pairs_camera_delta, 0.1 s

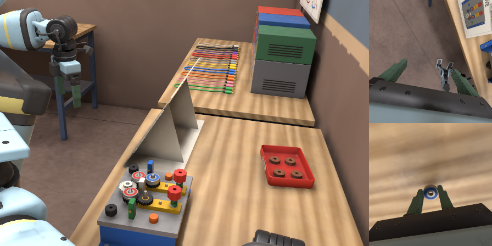R 116 378 599, -6 90 44, -17 43 -89, 35. L -358 -81 1115, -5 89 45, 62 38 -68, 110. Base. Camera 654, 6 -89 -45

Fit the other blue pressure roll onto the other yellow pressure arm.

R: position x=-23 y=-39 z=+24 rotation rx=-0.2 ry=-0.1 rz=+0.0 grip=-10 | L: position x=+0 y=+0 z=+0 | base forward=+0 left=+0 turn_left=+0.0
